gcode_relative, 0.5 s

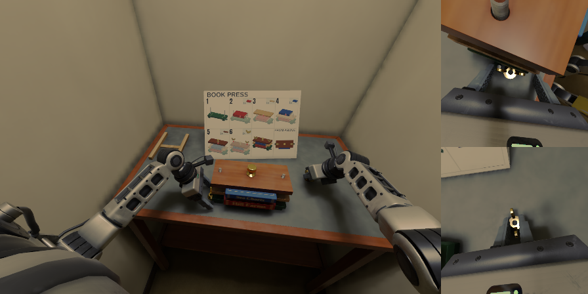R 675 -84 21, 42 30 -86, 58 -82 0, 18. L 417 231 25, 24 -44 -87, -88 -48 0, 80. Base. Head 26 40. Camera 116 38 543, 69 34 -64, 44 -90 0

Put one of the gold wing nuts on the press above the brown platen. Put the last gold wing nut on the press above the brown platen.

T1 G91 G1 X0.0 Y0.0 Z0.0 A0.0 B0.0 C0.0 S0.1
T2 G91 G1 X0.2 Y0.1 Z0.3 A0.0 B0.0 C0.0 S46.5
